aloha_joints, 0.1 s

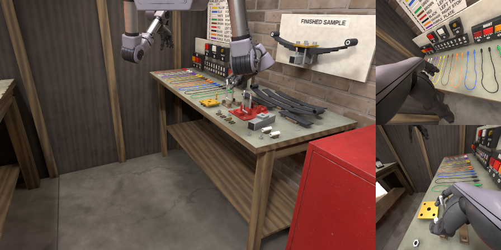R joints -5 12 101 64 -93 -22, 315 -154 979, -55 45 -71, 69 72 -8, 27, tips 13 16 124, 23 72 125, 5 44 65, -12 41 57, -27 38 52. L joints 1 9 129 7 -93 6, 440 299 1143, 0 0 -100, -100 0 0, 96, tips 15 12 123, 26 -105 124, 5 -106 125, -16 -106 122, -40 -102 103. Torso joints 758. Base. Camera -974 -543 1353, 82 40 -41, 44 -90 -1
[0.011, 0.162, 2.258, 0.131, -1.617, 0.103, 1.00, 0.015, 0.012, 0.123, 0.026, -0.105, 0.124, 0.005, -0.106, 0.125, -0.016, -0.106, 0.122, -0.040, -0.102, 0.103, -0.092, 0.207, 1.770, 1.122, -1.623, -0.391, 0.28, 0.013, 0.016, 0.124, 0.023, 0.072, 0.125, 0.005, 0.044, 0.065, -0.012, 0.041, 0.057, -0.027, 0.038, 0.052, 0.758, 0.000, 0.000, 0.000]

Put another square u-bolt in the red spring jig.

[0.011, 0.161, 2.258, 0.130, -1.617, 0.102, 1.00, 0.015, 0.012, 0.123, 0.026, -0.105, 0.124, 0.005, -0.106, 0.125, -0.016, -0.106, 0.122, -0.040, -0.102, 0.103, -0.136, 0.425, 1.794, 1.334, -1.564, -0.386, 0.13, 0.017, 0.036, 0.121, 0.021, 0.053, 0.121, 0.005, 0.045, 0.063, -0.011, 0.041, 0.056, -0.027, 0.039, 0.051, 0.758, 0.000, 0.000, 0.000]
